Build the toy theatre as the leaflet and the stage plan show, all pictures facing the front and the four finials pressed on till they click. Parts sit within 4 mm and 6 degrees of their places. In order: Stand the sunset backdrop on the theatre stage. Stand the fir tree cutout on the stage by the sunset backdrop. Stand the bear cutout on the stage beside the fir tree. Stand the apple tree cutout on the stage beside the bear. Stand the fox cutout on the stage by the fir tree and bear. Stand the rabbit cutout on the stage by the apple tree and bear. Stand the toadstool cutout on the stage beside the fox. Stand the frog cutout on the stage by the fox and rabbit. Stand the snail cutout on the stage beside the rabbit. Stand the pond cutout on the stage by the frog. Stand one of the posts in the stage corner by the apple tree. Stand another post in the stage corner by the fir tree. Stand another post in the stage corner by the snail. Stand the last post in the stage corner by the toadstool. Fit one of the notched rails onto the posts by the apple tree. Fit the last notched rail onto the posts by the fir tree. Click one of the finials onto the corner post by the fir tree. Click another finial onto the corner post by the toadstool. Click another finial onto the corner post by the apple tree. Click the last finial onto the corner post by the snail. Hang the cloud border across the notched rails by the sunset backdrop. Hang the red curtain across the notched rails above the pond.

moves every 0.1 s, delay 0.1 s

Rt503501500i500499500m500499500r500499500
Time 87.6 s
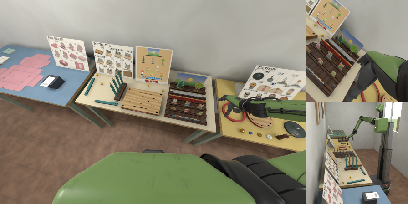C559 R610643325500600500503500600096t515488623i521606624m504606625r487607622e620537259

Rt499512501m500485501r500491501
Rt498522502i501495501m500484501r499484503
Rt497536502i500492501m500484500r497484502
Rt499531501i500492502m500487499r497484501
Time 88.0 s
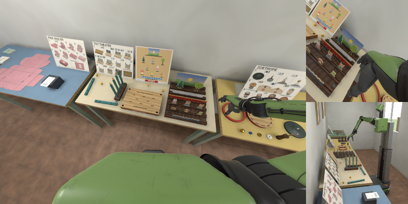C559 R610643325500600500503500600079t514503625i522602625m504592626r487595624e620537259

Rt501526499i500492501r498484500
Rt502522497i500492500r500484499
Ri500495500r501485498
Ri500495500r502485497
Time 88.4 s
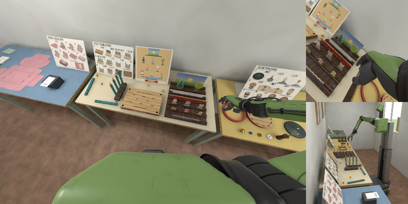C559 R610643325500600500503500600035t515537624i521591626m504582625r485575624e620537259

Ri500494499r502485496
Ri500495499r502486495
Ri500497499r502486494
Rr502487493
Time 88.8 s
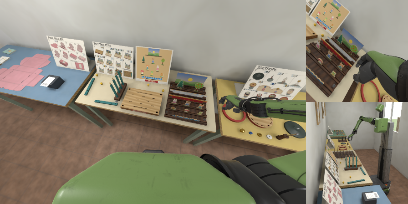C559 R610643325500600500503500600026t515543623i521585625m504582625r487557618e620537259

Rr502487492
Rr502488492 B500500503
Rr502489491 B500500511
Rr502490490 B500500522
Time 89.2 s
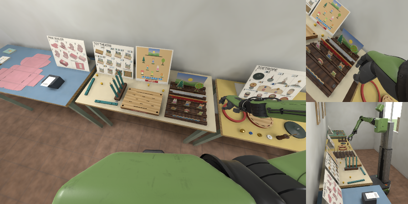C559 R610643325500600500503500600025t516543623i521584625m504582625r489541609e620537258

R499500501r501490490 B500500534
Rr501491489 B500500545
R498499501r501493489 B500500554
B500500563
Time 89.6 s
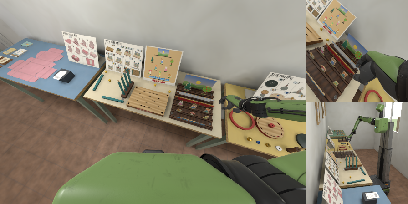C559 R610643325500600500503500600025t516543623i521584625m504582625r491528595e621537256

R499499501r500498493 B500500569
Rr500499494 B500500576
Rr500500495 B500500580
Rr500500495 B500500582
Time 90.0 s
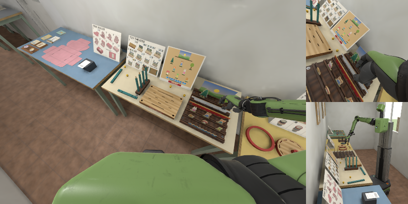C559 R610643325500600500503500600025t515543623i521584625m504582625r492526586e621537255

Rr500501496 B500500583
Rr500501496 B500500582
Rr500501496 B500500580
Rr500501496 B500500577
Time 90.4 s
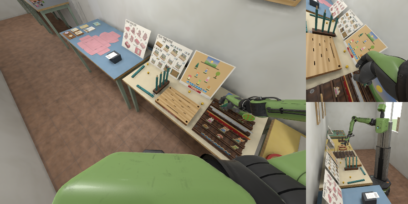C559 R610643325500600500503500600025t515543623i521584625m504582625r492527580e621537255

Rr500501496 B500500572
Rr500502496 B500500565
Rr499502496 B500500557
R500500499r499502496 B500500547
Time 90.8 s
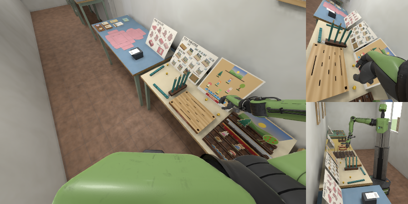C559 R610643325500600500503500600025t515543623i521584625m504582625r492528575e621536256

Rr499502496 B500500537
Rr500502496 B500500526
R501500499r500502496 B500500515
Rr500502497
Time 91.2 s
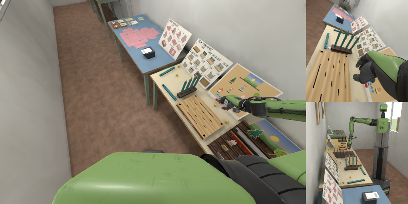C559 R610643325500600500503500600025t515543623i521584625m504582625r491531570e620537258

R501500499
Rr500501499
hold
hold
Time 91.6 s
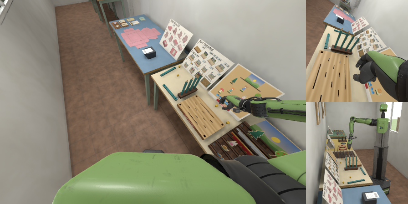C559 R610643325500600500503500600025t515543623i521584625m504582625r491533567e620537259

R512503498501503500500
R526506494502506500500
R541509490503509500500
R550509487503511500500
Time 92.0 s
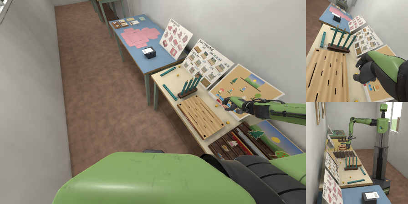C559 R618645323500600501508499600025t515543623i521584625m504582625r491533567e622539255

R554509484503512499500
R554509482504512499500
R553507480504512498500
R552506478504512498500
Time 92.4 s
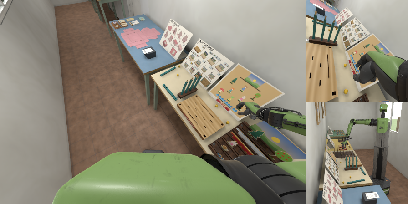C559 R640649317501600507525493597025t515543623i521584625m504582625r491533567e624547244

R551505477504512497500
R551504475504512497500
R550504474503512497500
R548503472504513496500
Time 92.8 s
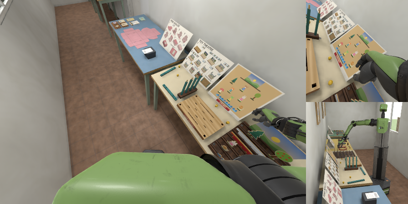C559 R661651307506599511540487591025t515543623i521584625m504582625r491533567e623556234

R548502470504513496500
R547501467504513496500
R546501466503512495500
R543500467503512495500
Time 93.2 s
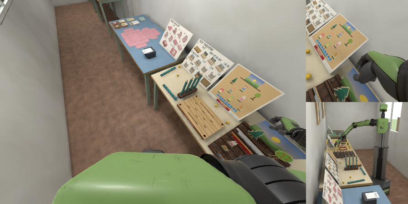C559 R681651294513598515555480581025t515543623i521584625m504582625r491533567e622563228

R538500469503512495500
R531500472503511496500
R522500479502508497500
R514499486501505497500
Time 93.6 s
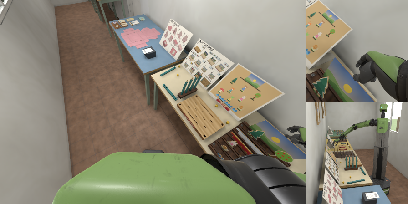C559 R696651281521596516566474570025t515543623i521584625m504582625r491533567e620571225

R509499493500503498500
R505499496500502499500
R502500497
R501500498
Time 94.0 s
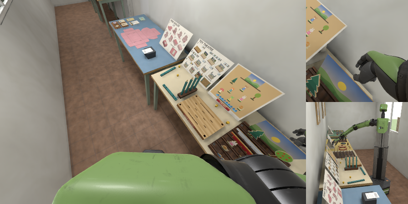C559 R700651278524596516568472567025t515543623i521584625m504582625r491533567e619573225

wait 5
R500499501
hold
hold
hold
R499503500501500499500
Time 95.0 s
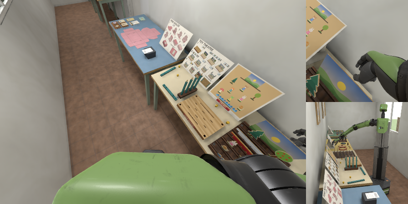C559 R700651278524596516568472567025t515543623i521584625m504582625r491533567e619573225

R498507500
R498508500
R499505500500500499500
R499503500
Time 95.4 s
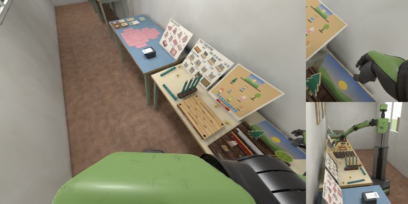C559 R699653278525595517568470567025t515543623i521584625m504582625r491533567e618576225

R499502500
hold
R500501501501500500500
hold
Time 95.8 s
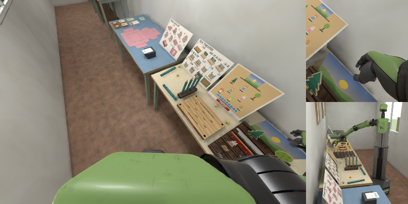C559 R699654278526595517568470567025t515543623i521584625m504582625r491533567e618577225

R500500500500500500500
hold
hold
R499500500
R499505500e500505500
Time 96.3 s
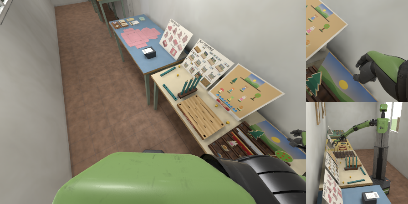C559 R699654278526595517568470567025t515543623i521584625m504582625r491533567e618577225

R500513501e500514500
R500521500e500522500
R501524501e499524500
R500522500e500522500
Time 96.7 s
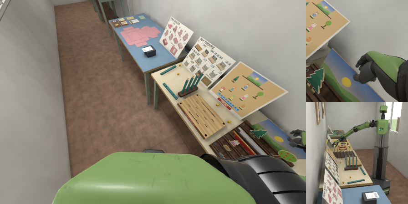C559 R699655278526595517568470567025t515543623i521584625m504582625r491533567e618576225

R500515500e500516500
hold
hold
hold
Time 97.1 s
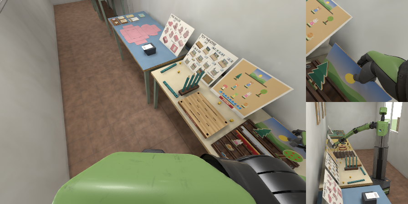C559 R699654278526595517568470567025t515543623i521584625m504582625r491533567e618577225

hold
hold
Rt503515493i500490500m500491500
Rt504519491i501494502m499494502
Ri501494502m499494502
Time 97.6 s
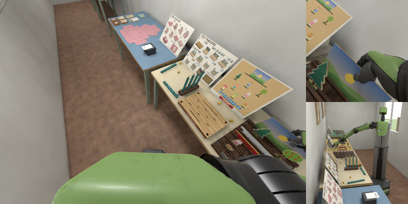C559 R699654278526595517568470567021t516545622i521583625m504580625r491533567e618577225

Ri500493501m500494502
Ri499490499m500492500
Rt501502498i499488499m500491500
Rt501503497i499488498m500491499
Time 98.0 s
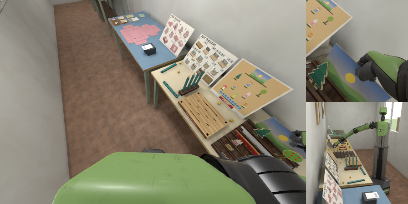C559 R699654278526595517568470567000t519560615i522575627m503571628r491533567e618577225

Rt502505495i500488498m501491499
Rt502508494i500487497m501490498
Rt502511492i500487497
Rt501515491i499487497m500491497
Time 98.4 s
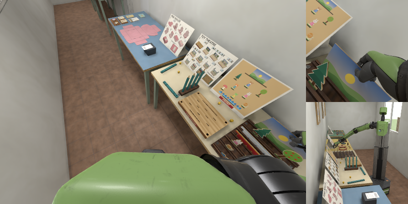C559 R700654278526595517568469567000t520558615i522570626m504565628r491533567e618577225

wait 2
R499496500e500495500
R499488500t502514491e500487500
R500479500e500479500
R499477500e500478500
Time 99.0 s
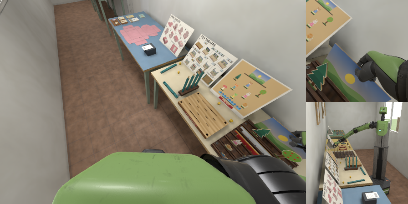C559 R699654278526595517568470567000t520559615i521570626m503565628r491533567e617577225

R498482500t501514490e500483500
R499491500
Rt500514490
hold
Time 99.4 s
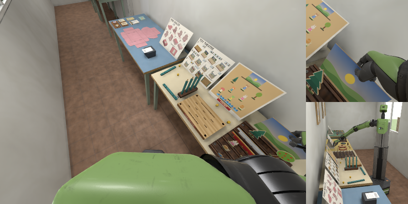C559 R699654278526595517568470567000t520559615i521571626m503565628r491533567e618577225

hold
hold
R498499507499501497500
R496499514497502495500
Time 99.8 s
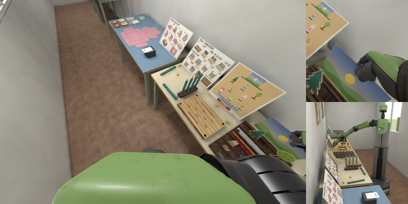C559 R699654278526595517568470567000t520559615i521571626m503565628r491533567e618577225

R494498522495502493500
R492496526494503491500
R489494527493504490500
R486493525493504491500
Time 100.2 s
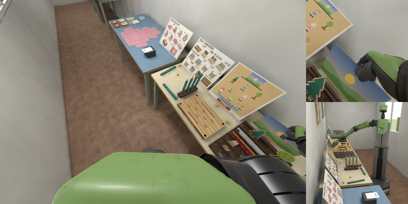C559 R698654286535593510567468567000t520559615i521570626m503565628r491533567e618577226

R483491522492503492500
R481490520492503492500
R479489519492504493500
R477488518492505494500
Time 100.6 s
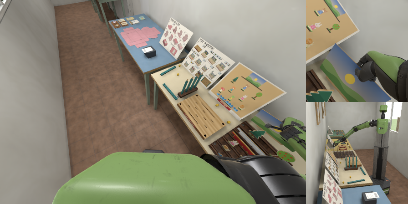C559 R692650295546589498567467567000t520559615i521570626m503565628r491533567e618578227

R474485516492504494500
R472482516493504495500
R469479516494504496500
R467477518495505497500
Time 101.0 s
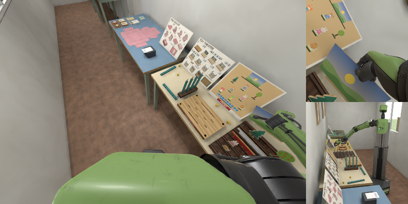C559 R682644302553583485568468566000t520559615i521570626m503565628r491533567e617580229

R467474524500505499500
R468473530505505502500
R469474535510505505500
R470477536514505507500
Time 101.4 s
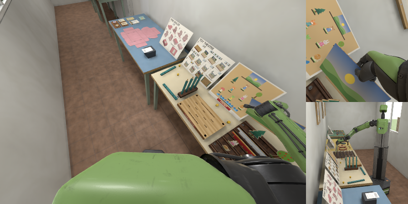C559 R668634311553583481572468561000t520559615i521570626m503565628r491533567e615584234

R471479536515504508500
R473480534515504508500
R477482530513503508500
R481486525511503507500
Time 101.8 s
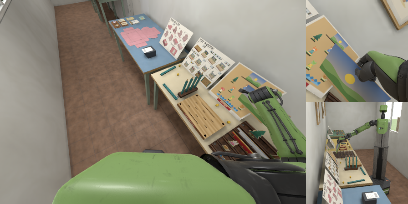C559 R656625327543590496579464549000t520559615i521570626m503565628r491533567e611592242

R487490518508502505500
R492493512505501503500
R495495507503500502500
R497497504502500501500
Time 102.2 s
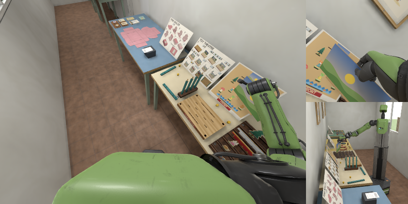C559 R650621335536593505584465542000t520559615i521570626m503565628r491533567e608595248

R498499502502500501500
R499499502
R499499501
hold
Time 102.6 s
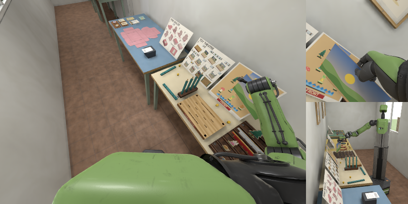C559 R649620337535593508584465541000t520559615i521570626m503565628r491533567e607596250

hold
hold
hold
R499499499
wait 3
B500500496
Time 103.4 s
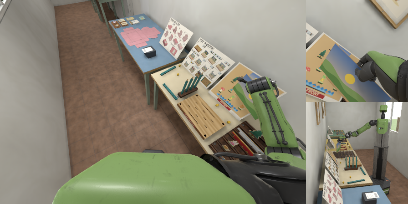C559 R649620337535593508584465541000t520559615i521570626m503565628r491533567e607595249

B500500483
B500500464
R501499498500501500500 B500500447
R502499497 B500500437
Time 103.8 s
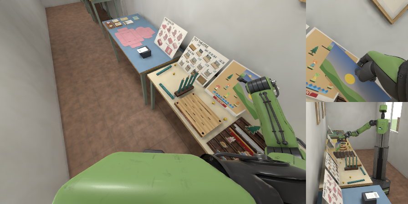C559 R649620337535593507584465541000t520559615i521570626m503565628r491533567e607595251

B500500434
R500500499 B500500438
B500500449
B500500465
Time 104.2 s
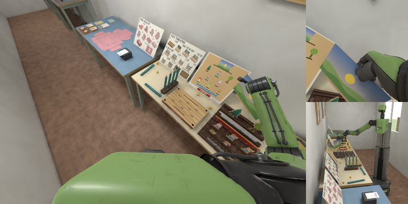C559 R649620336535593507585465540000t520559615i521570626m503565628r491533567e607595252

R498499501 B499500483
B492500496
R498499502 B477500502
B461500502
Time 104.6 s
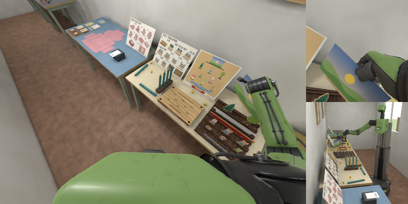C559 R649621336535593507585465541000t520559615i521570626m503565628r491533567e607595249

B451500500
B447500500
R499498497 B452500500
B463500500
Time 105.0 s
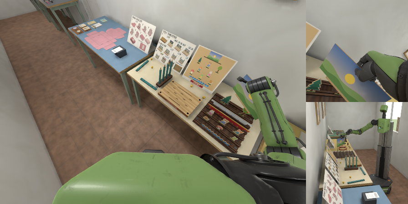C559 R649620337535593508585465540000t520559615i521570626m503565628r491533567e607596254

B481500500
B495500505
B501500516
B501500531
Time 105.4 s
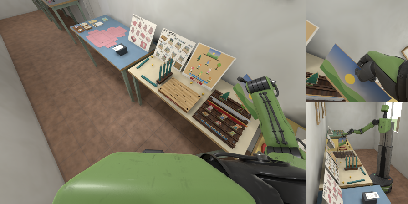C559 R649620337535593508584465540000t520559615i521570626m503565628r491533567e607596250

R498499501500499500500 B500500546
B500500558
R498498500 B500500567
B500500574
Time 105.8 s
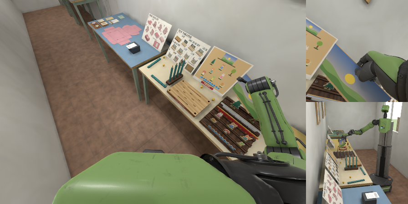C559 R648620337535593508584465541000t520559615i521570626m503565628r491533567e608596248

B500500577
B500500576
B500500572
B500500566
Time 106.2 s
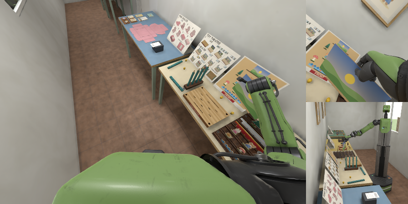C559 R648620337535593507584465541000t520559615i521570626m503565628r491533567e608596247

B500500557
B500500545
B500500530
B500500515
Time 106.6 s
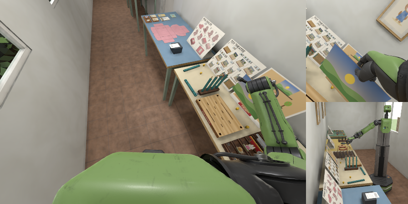C559 R648620337535593507584465541000t520559615i521570626m503565628r491533567e608596248

R501499497
hold
R500500499500500500500
hold
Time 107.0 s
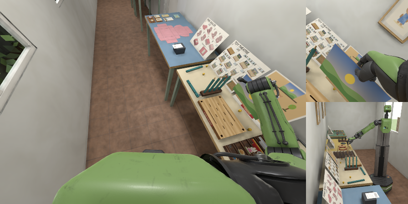C559 R649620337535593507584465541000t520559615i521570626m503565628r491533567e607595250

hold
hold
R500499500
hold
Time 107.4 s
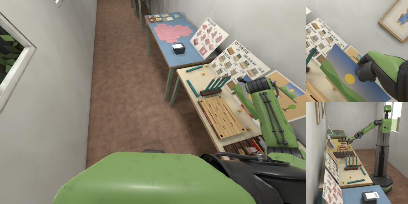C559 R649620337535593507584465541000t520559615i521570626m503565628r491533567e607595249

hold
hold
R500509500500499500500
R500520500500497501500
R501531499500496502500
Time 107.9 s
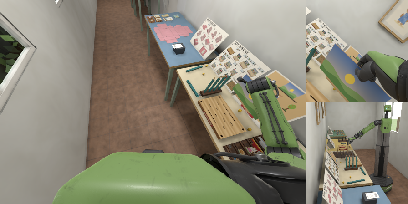C559 R649621337535593508584465542000t520559615i521570626m503565628r491533567e607596249

R501534498500495502500
R501531498500495502500
R500524498500496502500
R499516498
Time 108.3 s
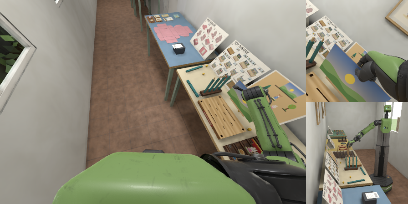C559 R649634336532594509582468547000t520559615i521570626m503565628r491533567e605599246

R499510499501499501500
R499505500501499500500
R499504500500499500500
hold
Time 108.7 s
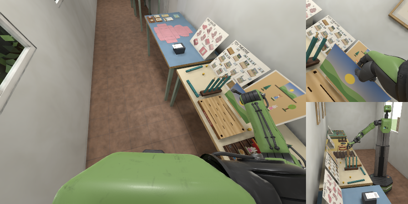C559 R649640336530595511581469549000t520559615i521570626m503565628r491533567e605600245

R499501500500500500500
hold
hold
hold
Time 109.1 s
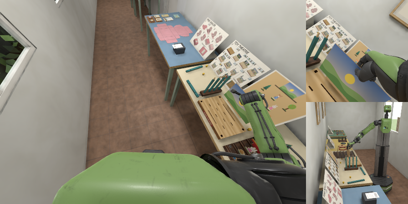C559 R649640336530595511581469550000t520559615i521570626m503565628r491533567e604601245

R500502499
R500508500e500508499
R500517500e500518500
R499524500e500524500
R500525501e500524500
